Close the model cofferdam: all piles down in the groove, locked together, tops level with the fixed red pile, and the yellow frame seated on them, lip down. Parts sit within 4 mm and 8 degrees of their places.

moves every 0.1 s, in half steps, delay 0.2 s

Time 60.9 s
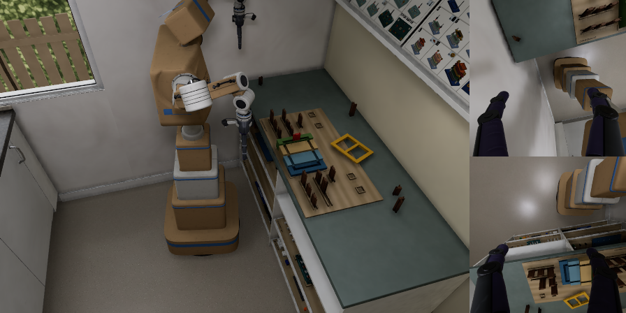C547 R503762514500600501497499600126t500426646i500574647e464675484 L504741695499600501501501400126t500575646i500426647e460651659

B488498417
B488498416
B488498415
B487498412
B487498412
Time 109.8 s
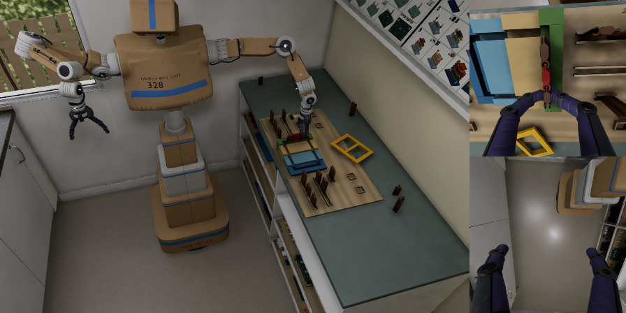C547 R338762533500600500596499527126t500426646i500574647e297675566 L586822597501600497475503597005t500510646i500488646e555713627

hold
Lt500485493i500524487
L499496503t500495498i500509497
Lt500501500i500499500
Lt500503500i500497500
Lt500505500i500495500
Lt500510500i500491500
Li500493500
Lt500505500
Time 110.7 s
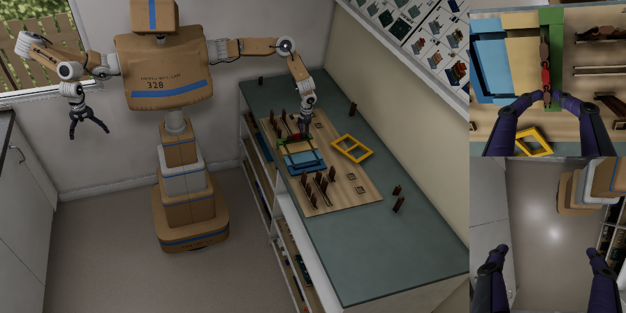C547 R338762533500600500596499527126t500426646i500574647e297675566 L586822597501600497475503597014t500515646i500484646e555713627

hold
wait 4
L498490501
L497482502
L497472502
L497466502
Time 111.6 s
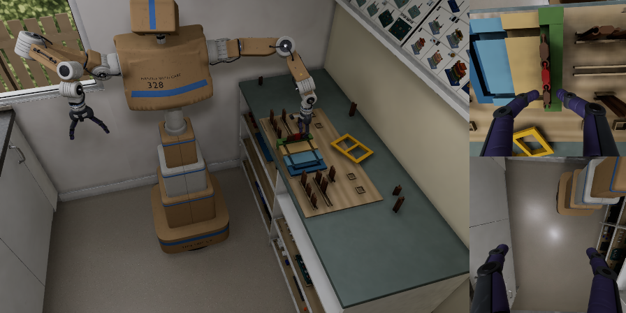C547 R338762533500600500596499527126t500426646i500574647e297675566 L586821597501600497475503597027t500522646i500478646e555713628

L498462501
L498464501
L497476502
hold
L498496504
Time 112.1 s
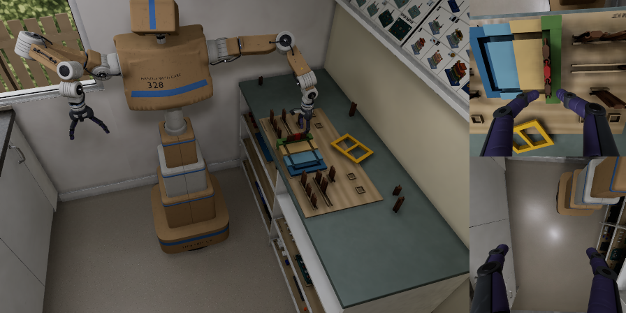C547 R338762533500600501596499527126t500426646i500574647e297675566 L586814597501600497475504597027t500522646i500478646e555710631

hold
L499496505t500506500i500494500
L495494524502494499500t500510500i500491500
L493492544502486499500
L491494547499484498500
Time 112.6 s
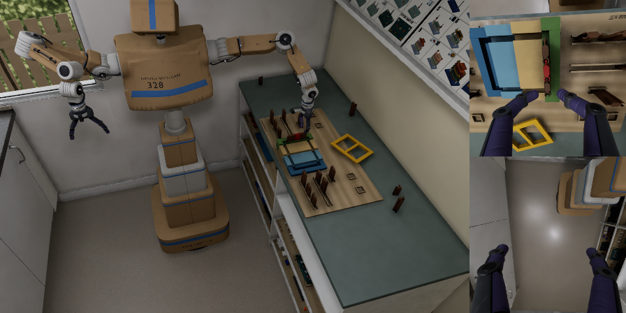C547 R338762533500600501596499527126t500426646i500574647e297675566 L586813598501600497475503597033t500525646i500476646e555709632

L487498538499488498500t500501500e497514541
L488496535502490499500e495472512
L491492540502488499500
L491494540502488499500e493462509
L489494553502484499500
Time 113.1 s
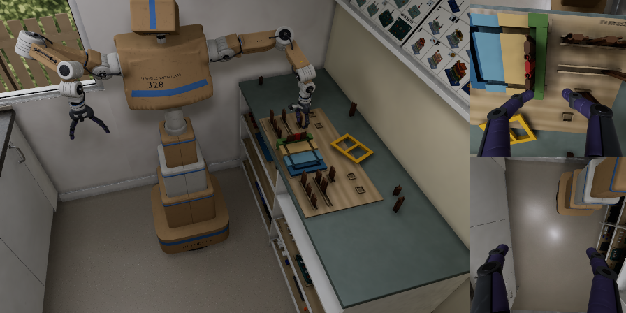C547 R338762533500600501596499527126t500426646i500574647e297675566 L584812608503600498464503593046t500532646i500469646e555710642

L487494577502476499500
L485494592502470499500
L481496602502468499500
L481496602502468499500
L484494600502468499500
